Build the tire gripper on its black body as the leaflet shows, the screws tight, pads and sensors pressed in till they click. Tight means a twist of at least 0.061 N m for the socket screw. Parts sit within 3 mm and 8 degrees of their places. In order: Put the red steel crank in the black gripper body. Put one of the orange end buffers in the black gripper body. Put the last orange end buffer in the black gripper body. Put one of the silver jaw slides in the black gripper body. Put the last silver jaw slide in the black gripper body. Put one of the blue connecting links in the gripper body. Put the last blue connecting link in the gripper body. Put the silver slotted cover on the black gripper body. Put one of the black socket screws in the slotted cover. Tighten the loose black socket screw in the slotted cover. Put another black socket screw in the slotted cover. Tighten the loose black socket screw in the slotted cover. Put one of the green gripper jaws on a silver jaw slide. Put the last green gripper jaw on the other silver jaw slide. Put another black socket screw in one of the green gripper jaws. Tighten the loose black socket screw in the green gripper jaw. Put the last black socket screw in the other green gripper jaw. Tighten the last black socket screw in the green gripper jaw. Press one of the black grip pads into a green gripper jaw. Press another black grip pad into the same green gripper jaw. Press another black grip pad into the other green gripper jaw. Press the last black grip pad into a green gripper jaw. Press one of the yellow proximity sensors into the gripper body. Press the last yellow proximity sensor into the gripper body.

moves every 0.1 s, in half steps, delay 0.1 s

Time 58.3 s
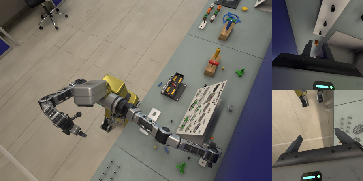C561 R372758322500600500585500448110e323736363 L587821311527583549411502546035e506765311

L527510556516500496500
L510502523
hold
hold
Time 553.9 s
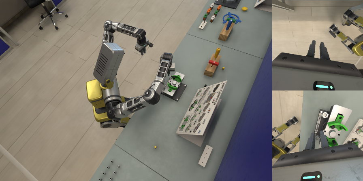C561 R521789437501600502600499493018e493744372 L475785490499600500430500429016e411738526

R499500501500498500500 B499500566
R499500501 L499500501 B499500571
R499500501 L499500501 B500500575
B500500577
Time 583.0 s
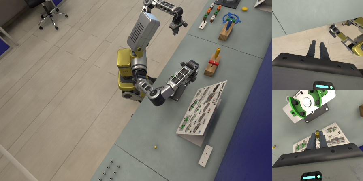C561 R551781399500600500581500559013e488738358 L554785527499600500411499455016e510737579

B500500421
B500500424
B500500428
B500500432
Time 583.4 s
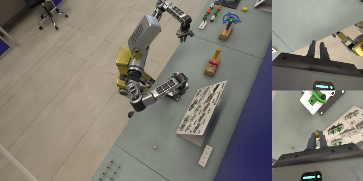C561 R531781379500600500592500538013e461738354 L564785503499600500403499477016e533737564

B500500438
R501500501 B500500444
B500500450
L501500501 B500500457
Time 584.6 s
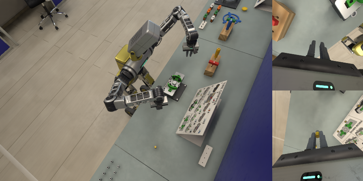C561 R501781361500600500600500510013e430738357 L568785471500600500400500506016e554738541

R503502506500498500500
R510510537500482500500
R518520570500466500500
R523526587500460500500
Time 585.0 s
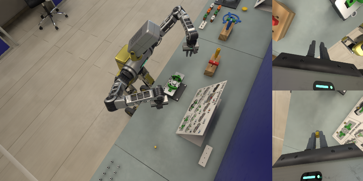C561 R502783366500600500598500518013e433737357 L568785471500600500400500506016e554738541

R523526590500460500500e538482512
R523526590500458500500e543480515
R524526589501458499500e549484515
R524526589503458500500e553486516
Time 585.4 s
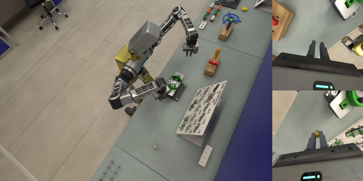C561 R508788386500600499588501547013e442734360 L568785471500600500400500506016e554738541

R523526587501460499500e557486521
R523528587500460500500e561490522
R523532585500460500500e565494524
R519538574501462499500e560498521
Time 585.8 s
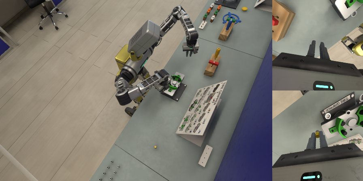C561 R513794404500600499570501572013e456731365 L568785471500600501400500506016e554738541

R515538557501468499500e550504516
R508534536501482499500e535506511
R505528517
R501516504
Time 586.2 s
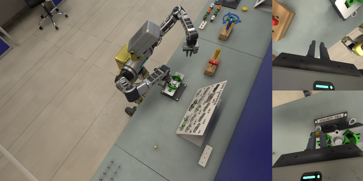C561 R516802415500600500555500583013e464732368 L568785471500600500400500506016e554737541

hold
hold
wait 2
R499502499
R500504497
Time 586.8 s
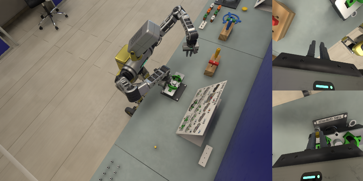C561 R515803415501600500555500583013e464732368 L568785471500600500400500506016e554737541

R500506497
R500506500
R500508500
R500508500
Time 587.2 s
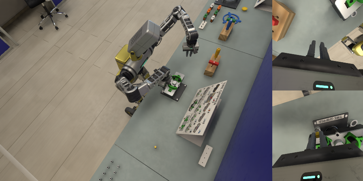C561 R516805415501600500556500583013e464733367 L568785471500600500400500506016e554737541

R500508500
R500508500
R500506500
hold
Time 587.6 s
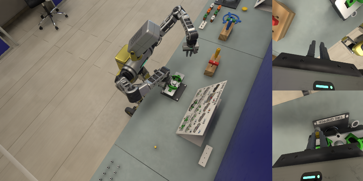C561 R515806415500600500555500583013e464733367 L568785471500600500400500506016e554737541

hold
hold
R500508500
R500514500
R500518500
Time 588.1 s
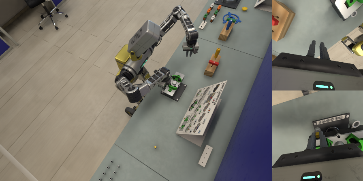C561 R515808415501600500556500583013e465734367 L568785471500600500400500506016e554737541

R500518500
hold
hold
hold
R500504500
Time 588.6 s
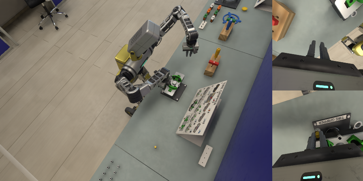C561 R515809415501600500556500583013e465734367 L568785471500600500400500506016e554737541

R500498500
R500496500
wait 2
R500496500500500500514
R500496500500500500508
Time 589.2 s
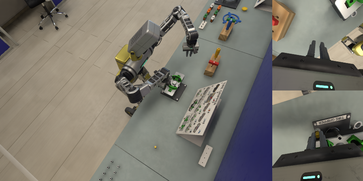C561 R515809415501600500556500583013e465734367 L568785471500600500400500506016e554737541

hold
hold
hold
hold
R500480500 L497500544500490500500
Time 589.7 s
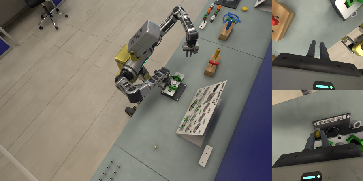C561 R515809415501600500556500583021e465734367 L568785471500600500400500506016e554737541

R500462500e487484507 L495500586500482500500
R501452501e484482509 L493500607500478500500
R500454500 L494500606500478500500
R501454499 L493502604500478500500
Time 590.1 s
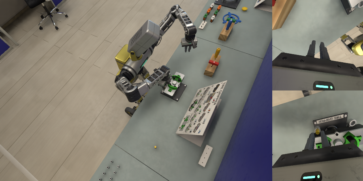C561 R516801415501600500555500583021e462731368 L567785488500600500400500494016e549748558

R500456497500500500514 L494504600501480499500
R496472487499506501500 L495508572503484500500
R494488473500512503500 L497508544503490500500
R493498466501516501500 L499508528503494500500
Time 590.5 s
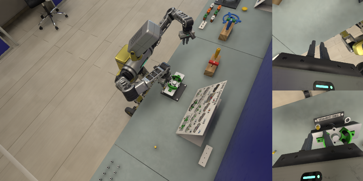C561 R515793412500600500559500581035e459730367 L566786506500600500402500480016e545762568

R492498464500516500500 L497508527501494501500e487516515
R492498467499516499500 L497508527501494501500e478506520
R491502457500520500500 L499510525500494500500e478506517
R485512430500534500500e456512478 L501518518500494500500e485518514
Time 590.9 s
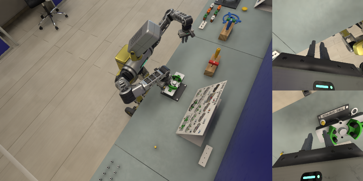C561 R513793406500600500567500574035e453732364 L566788511500600500403500477016e542765572

R479520406499548501500e442518472 L500522511500494500500e493520510
R475524396499554501500e440526471 L498514504
R476526394500554500500e442530472
R476526394500552500500
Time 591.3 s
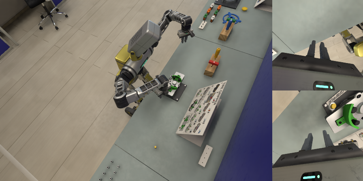C561 R509797386500600500589500546035e441737358 L566791513500600500404500474016e541768573

R476526397497552500500e453544472
R476526397497554500500e459550473
R476526394499554501500e463554474
R476526394499554501500e468548480
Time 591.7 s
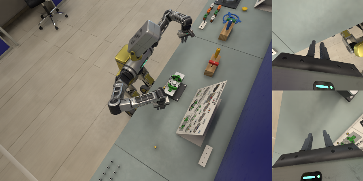C561 R504803364500600500600500508035e431747352 L566791513500600500404500474016e541768573

R475528396499554501500e474540486
R476526397500552500500e478540488
R478526396499552499500
R476526394497554500500
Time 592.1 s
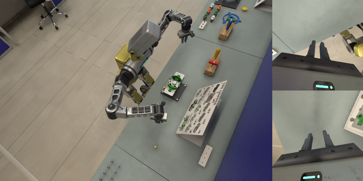C561 R498808341500600501595501469035e427756349 L566791513500600500404500474016e541768573

R476526394499554501500
R478526396499552501500
R479526400497550500500
R481526411497546500500
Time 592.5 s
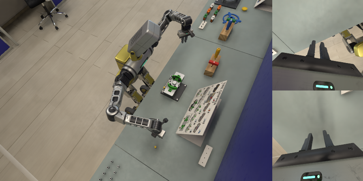C561 R493814319499600500576501435035e428759348 L566791513500600500404500474016e541768573

R485526427499538499500
R489524450499526499500
R496518471499514499500
R500508489
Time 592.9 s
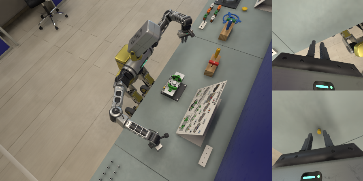C561 R489820305499600500557501418035e432762347 L566791513500600500404500474016e541768573

hold
hold
hold
hold
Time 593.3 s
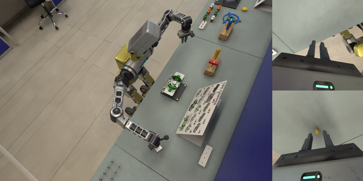C561 R490820304500600500556500417035e432762347 L566791513500600500404500474016e541768573

R499518501
R500534503
R500534503
R501520501
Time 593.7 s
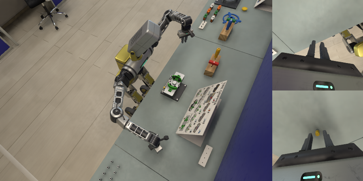C561 R490825305500600500556500417035e432763347 L566791513500600500404500474016e541768573

R500508500
hold
R500500500500500500465
hold
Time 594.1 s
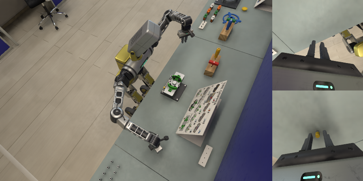C561 R490826305500600500556500417033e432764347 L566791513500600500404500474016e541768573

hold
hold
hold
hold
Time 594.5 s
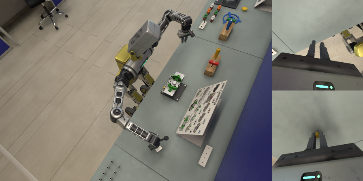C561 R490826305500600500556500417013e432764347 L566791513500600500404500474016e541768573

R500484500
R501464504500498500500
R508438523500488500500
R515422546500476500500
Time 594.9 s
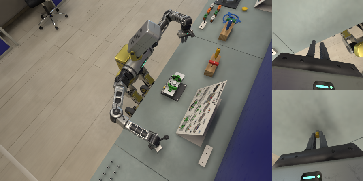C561 R490819307500600500559500419013e431762347 L566791513500600500404500474016e541768573

R521416562500468500500
R523420569501466501500
R522422572501464501500
R522424575501464501500
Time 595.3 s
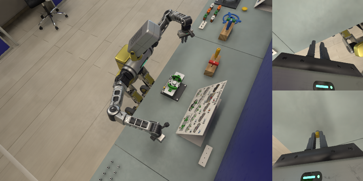C561 R495802321500600500577500437013e429756349 L566791513500600500404500474016e541768573

R519430583501464501500
R516438588503464500500
R507450594501464499500e494474511
R501462599500464500500
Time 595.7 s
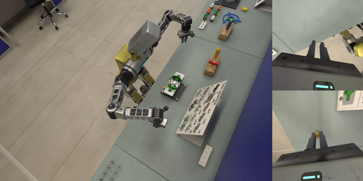C561 R498788339500600500591500460013e429751351 L566791513500600500404500474016e541768573

R493476604501466501500
R490486607503466500500
R488496608503464500500 L500500500
R491500609503464500500
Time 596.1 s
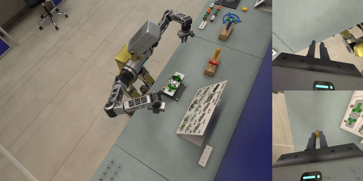C561 R496785362500600499599500485013e427748352 L566791513500600500404500474016e540768573

R501500610503464500500e517476509
R512500608503464500500e533466513
R527500606500464500500e553462516
R539502602501466499500e570462520
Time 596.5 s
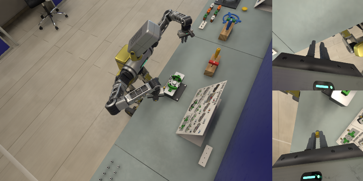C561 R498784385500600499599501512013e434742355 L566791513500600500404500474016e541768573

R551502600503466500500e581462526
R558502596503464500500e588466534
R561500593503464500500e592472541
R561500593503464500500e593478545
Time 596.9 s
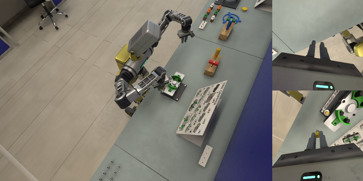C561 R509785405499600499593501537013e453734362 L566791513500600500404500474016e540768573

R564502593501464499500e593484551
R564502593501464499500e590490556
R561504593501464499500e585494560
R558510590501464499500e581502564
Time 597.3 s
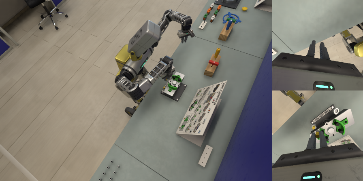C561 R522785425499600499579501561013e472731374 L566791513500600500404500474016e541768573

R556528585501464499500e577512560
R552550574501466499500e570524553
R537566553501468499500
R521572529501474499500
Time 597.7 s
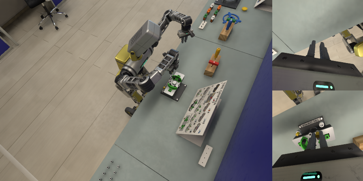C561 R533794441499600500561501579013e487736385 L566791513500600500404500474016e541768573

R509558510501484499500
R503540503
R500520500
hold
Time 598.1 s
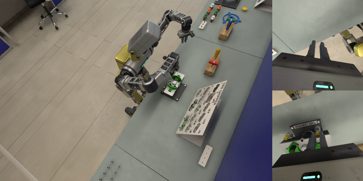C561 R534804442499600500556500583013e490740385 L566791513500600500404500474016e541768573

hold
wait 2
R500502500
hold
R499506501
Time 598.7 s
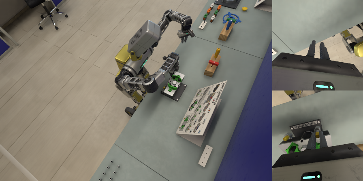C561 R534804442499600500556500583013e490740385 L566791513500600500404500474016e541768573

R499506501
R499508499
R499508499
R500510500
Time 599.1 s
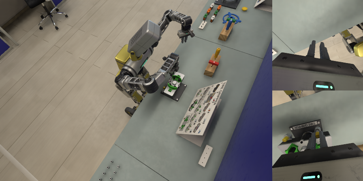C561 R533806442499600500556500583013e491741385 L566791513500600500404500474016e541768573

R500508500
R500506500
hold
hold
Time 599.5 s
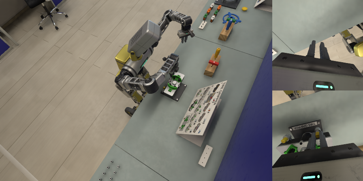C561 R534807442500600500556500583013e491741385 L566791513500600500404500474016e541768573

R500508500
R500516500
R500518500
R500516500
R500512500
